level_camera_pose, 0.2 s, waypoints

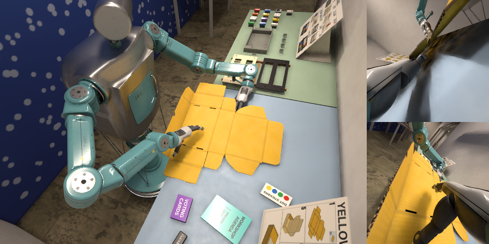R -66 771 549, 17 98 13, 70 -21 68, 96, tips 15 -37 106, 25 131 110, 4 137 116. L 203 842 774, -12 94 -32, 37 34 86, 29, tips 56 -104 74, 26 -144 97, 4 -151 105. Base. Camera 1590, -8 75 65, 99 11 0
R484693387517598513570479568096t500500500i500500500m500500500 L551710443488594468537534586029t500500500i500500500m500500500 B500500500

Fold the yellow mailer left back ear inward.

R480694385514598515560479577096m500501500 L551710443487594468537534586030m500498497
